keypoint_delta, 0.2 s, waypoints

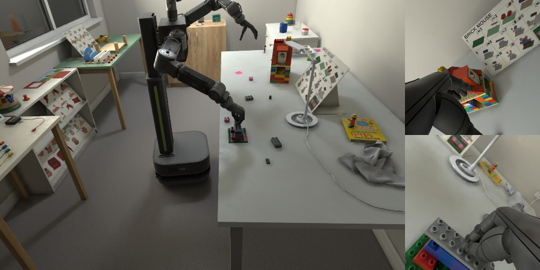R 134 703 1172, 1 100 -1, 100 -1 -6, 0, tips 13 41 102, 20 38 104, 5 39 104, -8 36 47, -18 35 43. L 265 455 1782, 0 100 0, -100 0 -8, 81, tips 13 10 103, 18 -89 104, 3 -90 105, -11 -90 102, -24 -88 86. Base. Camera 1527, -3 55 84, 100 6 0

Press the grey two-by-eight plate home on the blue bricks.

R501511499493499502502499502t502510495i498494497m500494497r500500502l500499501 L502501498499499501499500501 B500500500
